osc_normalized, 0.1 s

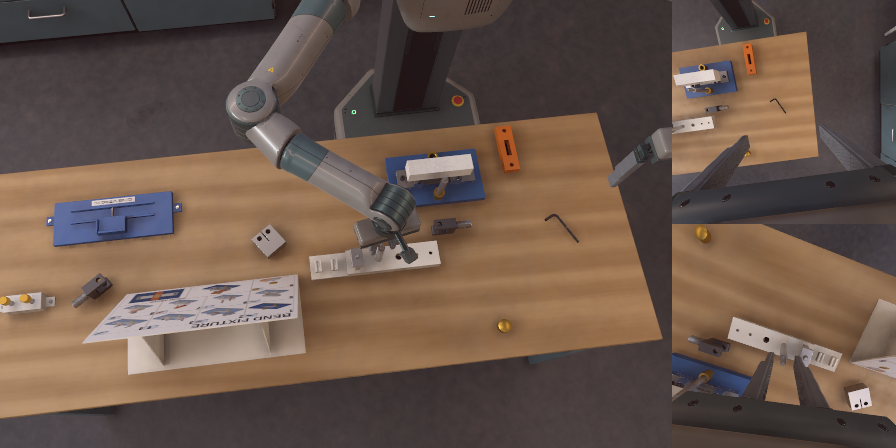R 655 -257 138, -1 0 -100, 18 -98 0, 36. L 644 249 376, 0 0 -100, 0 100 0, 128. Base. Camera 1017 -410 1413, -32 4 -95, 12 99 0

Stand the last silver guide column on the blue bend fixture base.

[-0.001, 0.001, -0.003, 0.000, 0.000, 0.000, 0.44, 0.000, 0.000, 0.000, 0.000, 0.000, 0.000, -1.00, 0.000, 0.000, 0.000]
